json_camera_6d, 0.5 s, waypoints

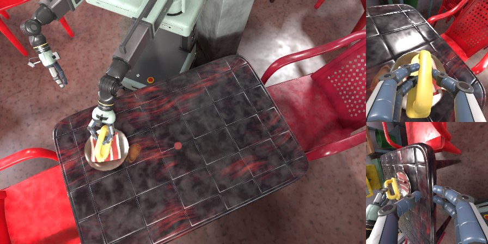R -537 -172 1140, 27 82 51, -31 -42 85, 22, tips 0 -20 146, 12 19 147, -12 19 147. L -343 69 1064, -28 84 46, -96 -28 -7, 14, tips 0 15 144, 12 -21 147, -12 -11 145. Camera 1860, 0 -34 -94
{"right": {"position": [-0.537, -0.172, 1.140], "rotation": [-0.911, 0.385, -0.145, -0.314, -0.423, 0.850], "gripper": 0.022, "thumb": [0.000, -0.020, 0.146], "index": [0.012, 0.019, 0.147], "middle": [-0.012, 0.019, 0.147]}, "left": {"position": [-0.343, 0.069, 1.064], "rotation": [-0.069, 0.457, -0.887, -0.957, -0.282, -0.071], "gripper": 0.014, "thumb": [0.000, 0.015, 0.144], "index": [0.012, -0.021, 0.147], "middle": [-0.012, -0.011, 0.145]}}

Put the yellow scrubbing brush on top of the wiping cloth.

{"right": {"position": [-0.537, -0.172, 1.140], "rotation": [-0.911, 0.385, -0.146, -0.314, -0.423, 0.850], "gripper": 0.023, "thumb": [0.000, -0.020, 0.146], "index": [0.012, 0.020, 0.147], "middle": [-0.012, 0.020, 0.147]}, "left": {"position": [-0.346, 0.069, 1.066], "rotation": [0.074, 0.409, -0.909, -0.974, -0.166, -0.153], "gripper": 0.000, "thumb": [0.000, -0.002, 0.137], "index": [0.012, 0.000, 0.139], "middle": [-0.012, -0.002, 0.141]}}
